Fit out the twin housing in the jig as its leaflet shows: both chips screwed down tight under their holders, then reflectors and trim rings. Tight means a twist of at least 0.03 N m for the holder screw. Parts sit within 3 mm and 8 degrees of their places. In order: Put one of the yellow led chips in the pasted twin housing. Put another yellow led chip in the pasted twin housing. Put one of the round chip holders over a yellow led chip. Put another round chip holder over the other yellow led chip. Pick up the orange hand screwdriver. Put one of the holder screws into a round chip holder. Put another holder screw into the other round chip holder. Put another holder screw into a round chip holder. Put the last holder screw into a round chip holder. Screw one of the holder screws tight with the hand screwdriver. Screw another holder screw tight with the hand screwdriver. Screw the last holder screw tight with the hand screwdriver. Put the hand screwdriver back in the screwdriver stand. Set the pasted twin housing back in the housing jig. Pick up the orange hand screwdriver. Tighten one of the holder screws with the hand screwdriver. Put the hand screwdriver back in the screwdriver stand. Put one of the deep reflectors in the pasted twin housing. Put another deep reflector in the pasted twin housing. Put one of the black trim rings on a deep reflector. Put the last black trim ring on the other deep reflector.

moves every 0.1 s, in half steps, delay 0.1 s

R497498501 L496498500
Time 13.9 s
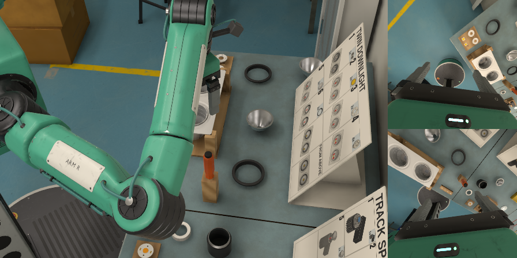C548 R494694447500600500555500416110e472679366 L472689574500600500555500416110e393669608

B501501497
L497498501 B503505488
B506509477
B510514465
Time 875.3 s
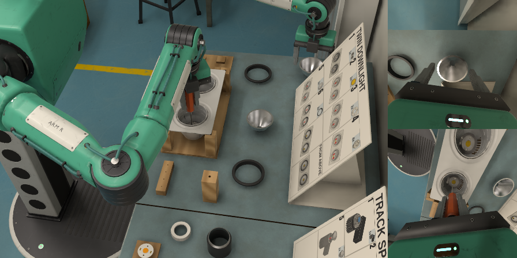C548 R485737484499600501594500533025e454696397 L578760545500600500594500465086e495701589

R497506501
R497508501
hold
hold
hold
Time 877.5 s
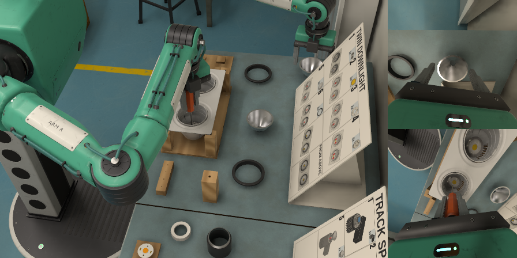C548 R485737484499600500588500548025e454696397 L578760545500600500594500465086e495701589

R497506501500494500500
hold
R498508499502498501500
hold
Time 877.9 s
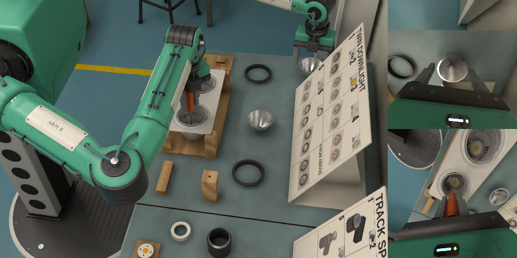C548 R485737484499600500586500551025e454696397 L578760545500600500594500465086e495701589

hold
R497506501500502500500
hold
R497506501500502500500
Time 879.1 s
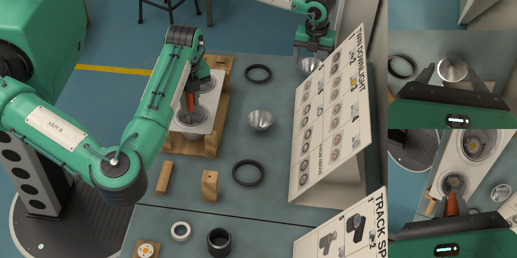C548 R485737483500600501590500543025e454696397 L578760545500600500594500465086e495701589

R497508501500506500500
R497508501500508500500
R498506499502508501500
R498506499502508501500
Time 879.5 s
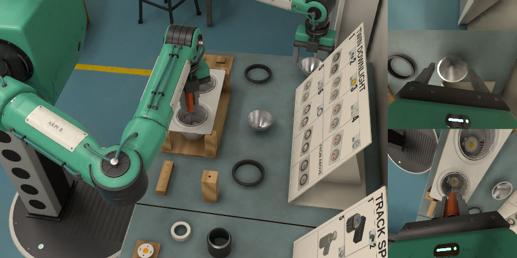C548 R485737484500600500592500539025e454696397 L578760545500600500594500465086e495701589

R497506501500506500500
R499506502500506500500
R499506502500508500500
R499506502500508500500
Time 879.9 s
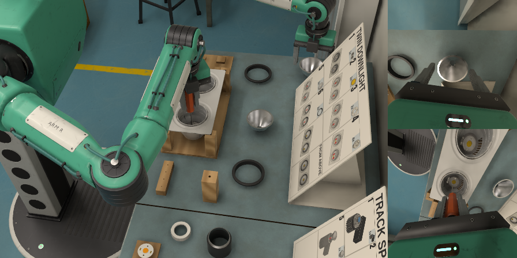C548 R485737484500600501594500534025e454697397 L577760545500600500594500465086e495701589

R499506502500508500500
R496506499503508499500
R498506499503508499500
R500508500502508501500
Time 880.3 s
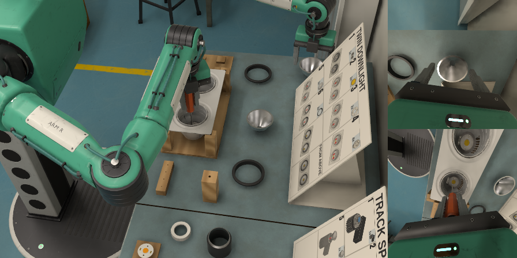C548 R485737483500600501596500529025e454697397 L578760545500600500594500465086e495701589

R499508502500508500500
R497506501501508498500
R497506501501508498500
R500506500502508501500
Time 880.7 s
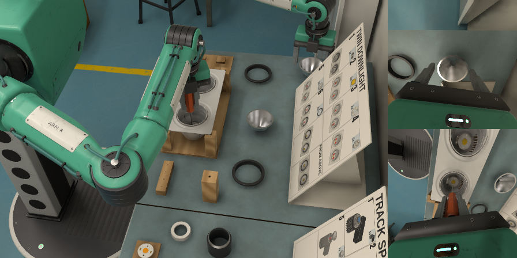C548 R485737484500600501597500524025e454697397 L578760545500600500594500465086e495701589

R499508502500508500500
R499506502500508500500
R497506501501508498500
R498506499503508499500
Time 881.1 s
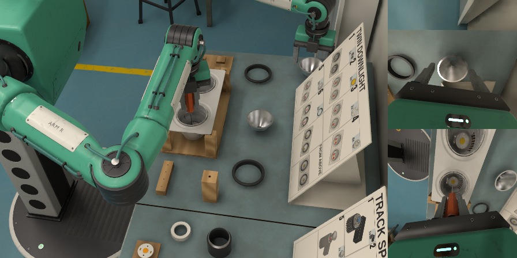C548 R485737484499600500598501519025e454697398 L578760545500600500594500465086e495701589

R498508499503508499500
R499506502500508500500
R499506502500508500500
R499506502500508500500
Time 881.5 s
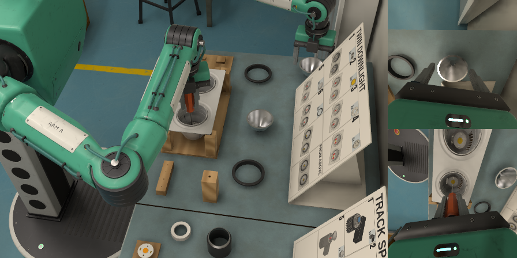C548 R485737484500600500599500515025e454697397 L577760545500600500594500465086e495701589

R498508499503510499500
R498506499503510499500
R498506499503508499500
R499506502500508500500
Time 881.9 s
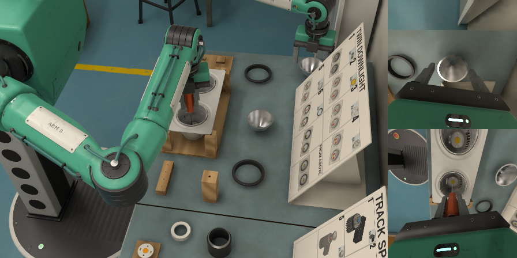C548 R485737483500600501600500509025e454697397 L577760545500600500594500465086e495701589

R499506502500508500500
R499508502500510500500
R498506499503510499500
R499506497503508499500
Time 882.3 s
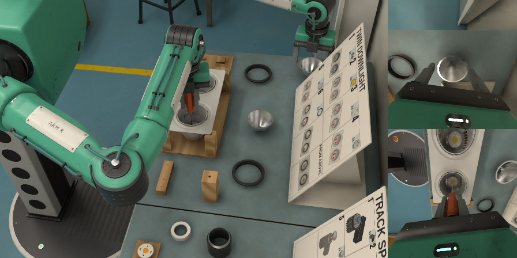C548 R485737484500600500600500504025e454697398 L578760545500600500594500465086e495701589

R499506502500508500500
R500506500500508500500
R498508499501510498500
R497506501501510498500
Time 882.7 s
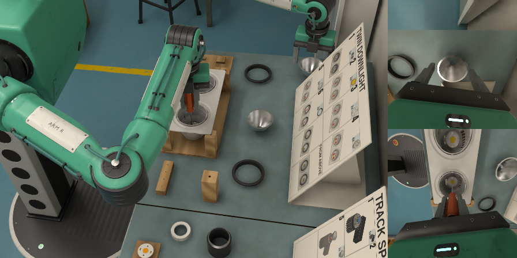C548 R486737483499600501600501499025e454697398 L578760545500600500594500465086e495701589

R500506500500508500500
R500506500500508500500
hold
R498506499501504498500
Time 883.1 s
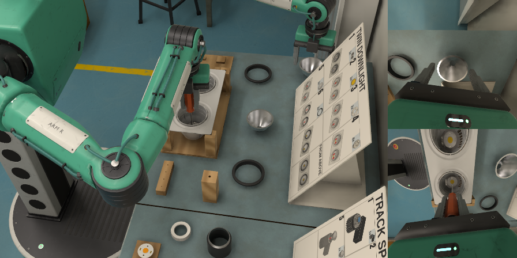C548 R485737484500600501600500494025e454698397 L578760545500600500594500465086e495701589

hold
hold
hold
hold
R500504500500498500500
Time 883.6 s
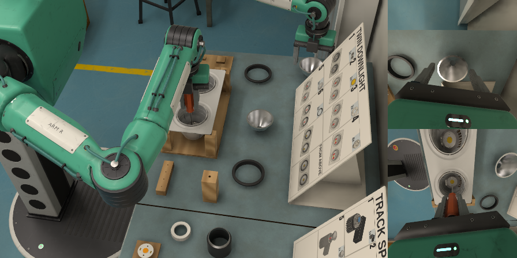C548 R485737483500600501600500493025e454698397 L578760545500600500594500465086e495701589

R500502500500496500500
R498502499501496498500
R498502499501496498500
hold
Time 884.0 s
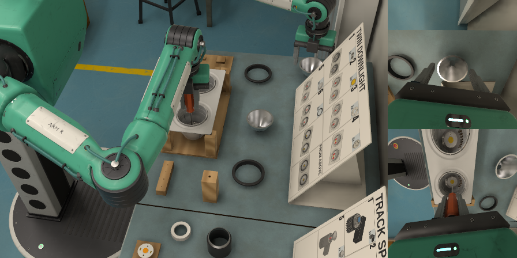C548 R485737483500600501600500496025e454698397 L578760545500600500594500465086e495701589

hold
hold
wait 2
R500500500500498500500
R500500500500494500500
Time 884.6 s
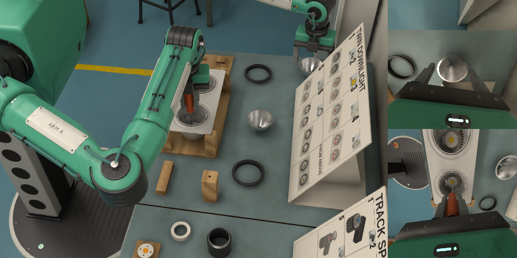C548 R485737483500600501600501497025e454698397 L578760545500600500594500465086e495701589

R497500501499494497500
R497500501499494497500
R497498501
hold
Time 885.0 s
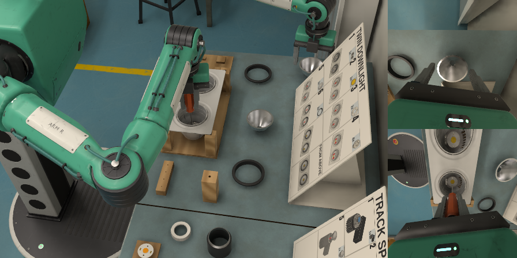C548 R485737484500600501600500502025e454698397 L578760545500600500594500465086e495701589

hold
R498496499
R497494501
R497492501
R497492501
R498492499
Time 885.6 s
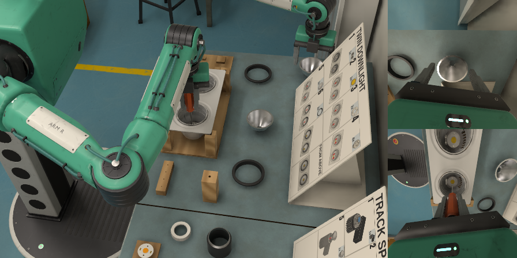C548 R485737484500600501600500502025e454697397 L578760545500600500594500465086e495701589

hold
hold
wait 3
R499496502500498500500
R499496502500496500500
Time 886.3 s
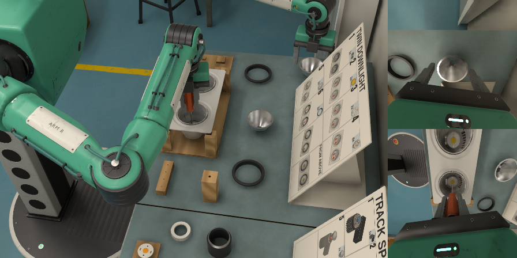C548 R485736484500600501600500502025e454697397 L578760545500600500594500465086e495701589

R496496500501496498500
hold
hold
hold
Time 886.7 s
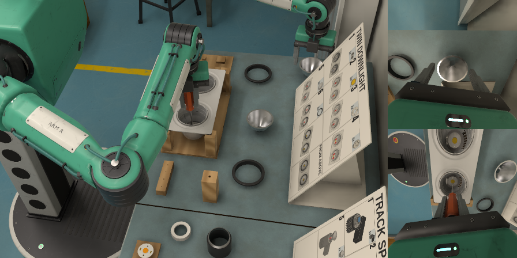C548 R485736484501600501600499504025e454697397 L578760545500600500594500465086e495701589

hold
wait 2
R499496504500494500500
R500496511500488500500
R502496518500486500500
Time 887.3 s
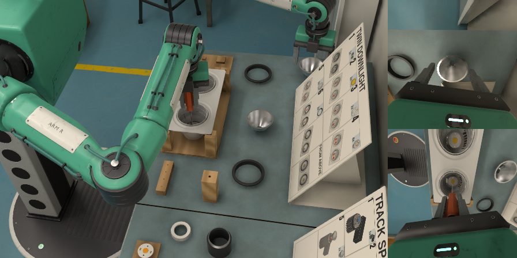C548 R485736484500600501600500506025e454697397 L578760545500600500594500465086e495701589

R504496523500486500500
R505498526500486500500
R503500525500488500500
R501502520500488500500
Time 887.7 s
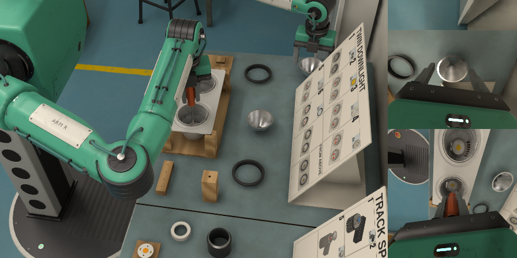C548 R486736488500600501599500516025e457697401 L578760545500600500594500465086e495701589

R501502513500488500500
R500500506500492500500
hold
R497498501
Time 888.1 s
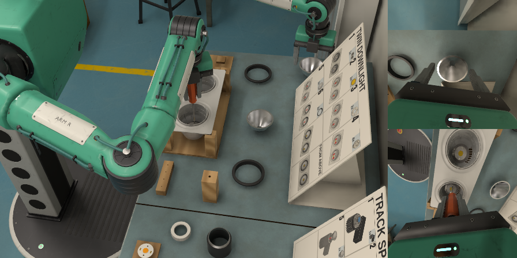C548 R487736491499600501597500524025e459697404 L578760545500600500594500465086e495701589

hold
hold
R498500499
R498502499
R498504499
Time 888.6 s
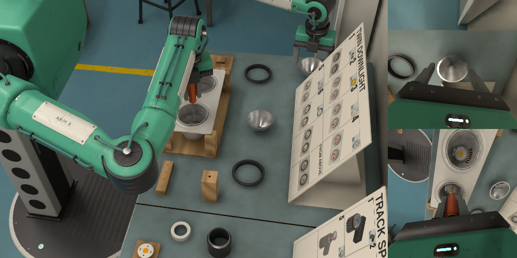C548 R487737492500600501597500524025e459697404 L578760545500600500594500465086e495701589

R498504499
R498504499
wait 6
R498502499500502500500
hold
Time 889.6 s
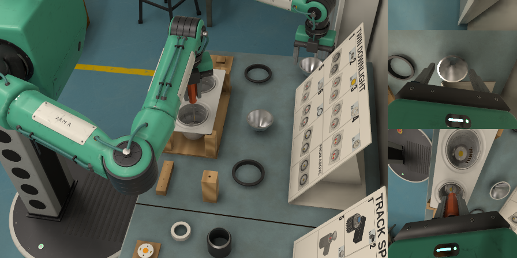C548 R487737492499600501597500524025e458697404 L578760545500600500594500465086e495701589

R497502497501502498500
R497504497501504498500
hold
R498502499
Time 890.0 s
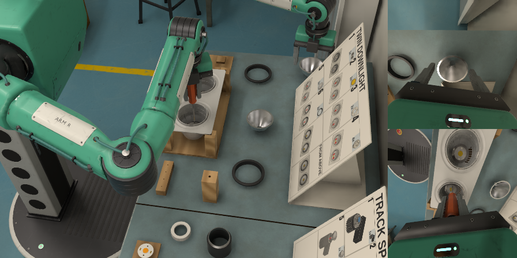C548 R487737491500600502598500522025e458698404 L578760545500600500594500465086e495701589

R500502500497504501500
R498504499498506499500
R499504497500508500500
R499504497500508500500
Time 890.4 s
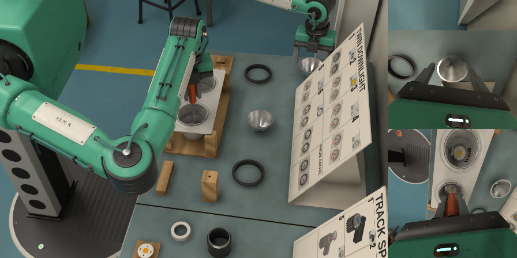C548 R487737491500600501598500519025e458698404 L578760545500600500594500465086e495701589

R499502497500508500500
R498502499498506499500
R498504499498506499500
R498504499498508499500
